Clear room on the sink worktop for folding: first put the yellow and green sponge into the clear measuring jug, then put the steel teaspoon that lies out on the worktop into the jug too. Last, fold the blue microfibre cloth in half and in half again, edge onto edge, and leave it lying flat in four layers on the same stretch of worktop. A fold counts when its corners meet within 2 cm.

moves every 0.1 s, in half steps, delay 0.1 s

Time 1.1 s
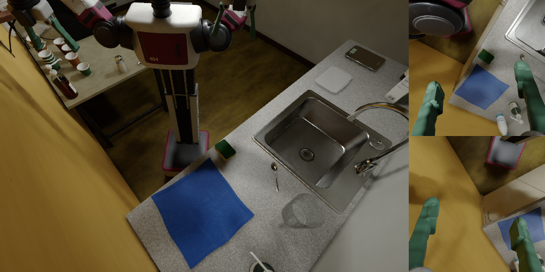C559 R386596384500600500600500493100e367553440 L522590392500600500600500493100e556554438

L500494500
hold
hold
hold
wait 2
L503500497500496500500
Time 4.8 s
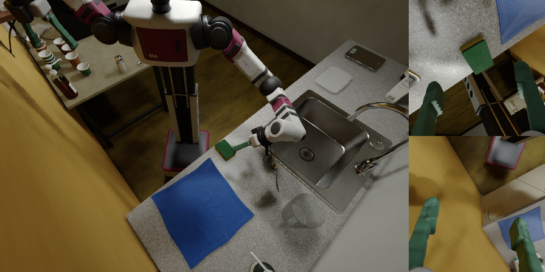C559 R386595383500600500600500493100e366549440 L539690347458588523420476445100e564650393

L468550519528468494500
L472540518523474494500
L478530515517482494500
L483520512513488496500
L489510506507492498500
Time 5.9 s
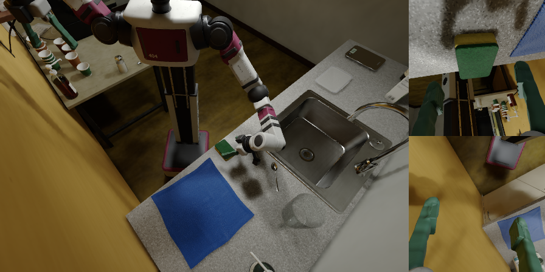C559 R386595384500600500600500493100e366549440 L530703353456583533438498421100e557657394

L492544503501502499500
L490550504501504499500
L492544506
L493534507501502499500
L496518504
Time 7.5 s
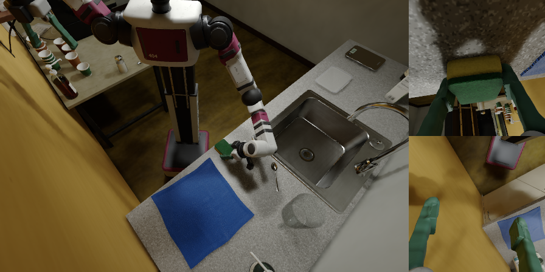C559 R386595384500600500600500493100e366549440 L527717354457583536437500423059e551661393

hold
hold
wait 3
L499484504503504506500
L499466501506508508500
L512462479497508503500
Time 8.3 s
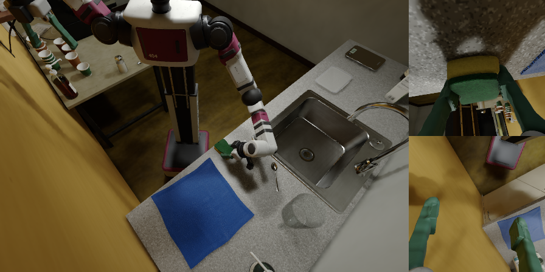C559 R386595384500600500600500493100e366549440 L527714354456581538435500424051e552660392

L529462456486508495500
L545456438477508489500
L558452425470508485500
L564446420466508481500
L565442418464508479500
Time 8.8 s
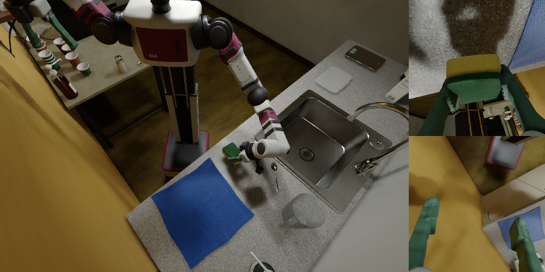C559 R386595384500600500600500493100e366549440 L538702339465591524429492430054e557650384

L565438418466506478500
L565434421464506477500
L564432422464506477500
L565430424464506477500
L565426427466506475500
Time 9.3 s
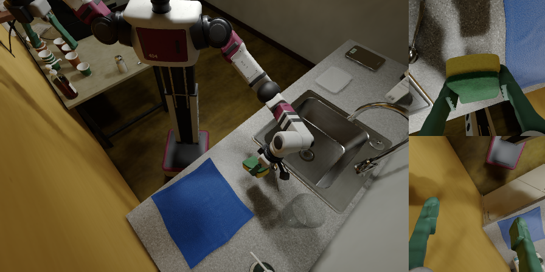C559 R386595384500600500600500493100e366549440 L556683317486599494422485439049e563637378

L564422428464506474500
L564420431464506474500
L561418434466504472500
L561416437465504470500
L561412439465504470500
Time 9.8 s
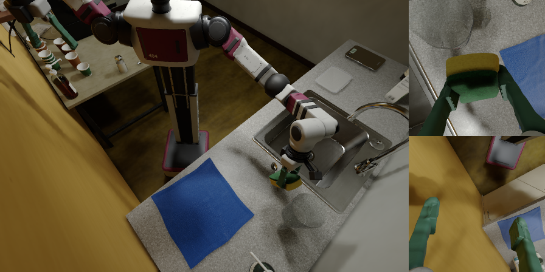C559 R386595384500600500600500493100e366549440 L574661297509592462415487448049e565625375

L558410442465504470500
L558408445467504468500
L554412452468502469500
L547420459471502472500
L533438471480502478500
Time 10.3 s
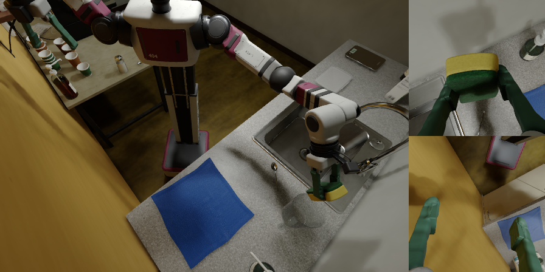C559 R386595384500600500600500493100e366549440 L590636282530571436411497454049e566617373

L522460483487500485500
L511480491491500492500
L503494497
L500500500499500499500
hold
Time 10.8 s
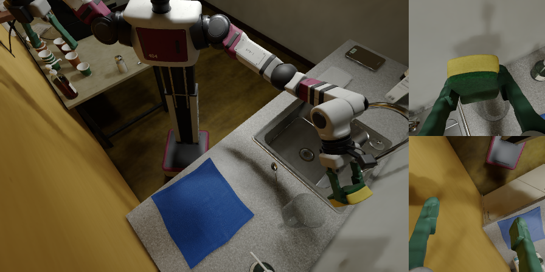C559 R386595384500600500600500493100e366549440 L594629279536562430411501455049e566615373

hold
R500506500e500506500 L500506500e500506500
R500518500e500520500 L500520500e500518500
R500532500e500534500 L500532500e500532500
R500542500e497542500 L499542499e500542500
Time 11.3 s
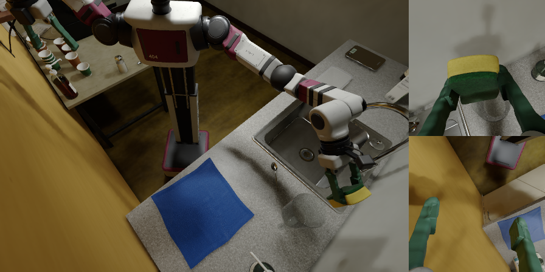C559 R386597384500600500600500493100e366551440 L594631279536562430411502455049e566618373

R500550500e494546500 L499550499e500546500
R500550500e496544499 L500550500e501546501
R499542501e499542499 L500542500e500542500
R499538501e500540500 L500538500e500538500
R500538500e500540500 L500538503e500538500
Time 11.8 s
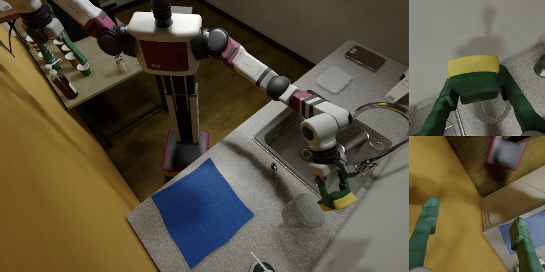C559 R386610384500600500600500493100e365563439 L594644279536562430411502455049e566630373

R500540500e500540500 L500538503e500540500
R500542500e500542500 L500542500e500542500
R500540500e500540500 L500540500e499540499
R500538500e500540500 L500540500e500538500
R500538500e500540500 L500538500e500538500
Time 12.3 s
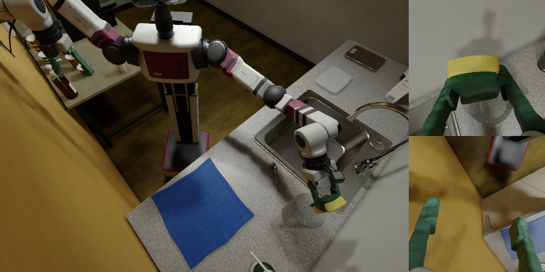C559 R386621384500600500600500493100e365575439 L594655279536562430411502455049e566641373

R499540501e500540500 L500540500e499540499
R500536500e503538500 L500534500e499538499
R500526500e507534501 L500526500e500532497
R500512500e506520503 L500512500e499518499
hold
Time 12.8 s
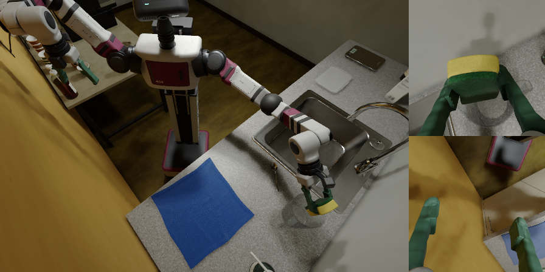C559 R386631383500600500600500493100e366585439 L594665279536562430411502455049e566652373

hold
hold
L499502501
R500502500
L501514499501498501500
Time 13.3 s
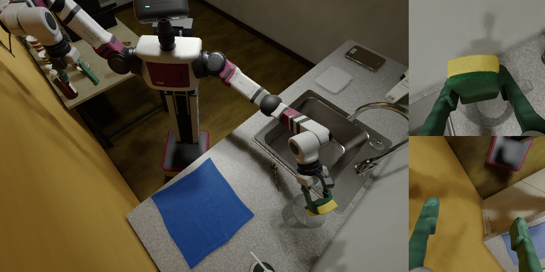C559 R386632384500600500600500493100e366586440 L594665279536562430411502455049e566652373

L501532496503498503500
L504554493507496504500
L507576493509494505500
L505582491509494505500
L505578491509492505500
